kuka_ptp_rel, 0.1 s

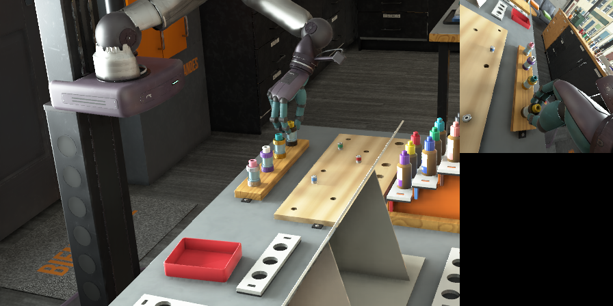R joints -63 74 -69 89 -146 -75 -77, 492 80 66, -1 0 -100, -37 -93 1, 21, tips 16 28 124, 24 64 125, 5 64 125, -10 43 56, -22 42 51. Torso joints 680. Base. Camera 1266 -1505 733, -48 79 -38, 87 49 -8

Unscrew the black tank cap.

PTP_REL {A1 0.05, A2 -0.01, A3 -0.09, A4 -0.08, A5 0.28, A6 -0.38, A7 0.55}
GRIP(5.5)
SET_thumb({thumb_x 0.2, thumb_y -6.2, thumb_z 2.1})
SET_index({index_x 0.2, index_y 2.9, index_z 1.0})
SET_middle({middle_x -0.1, middle_y 2.0, middle_z 0.1})
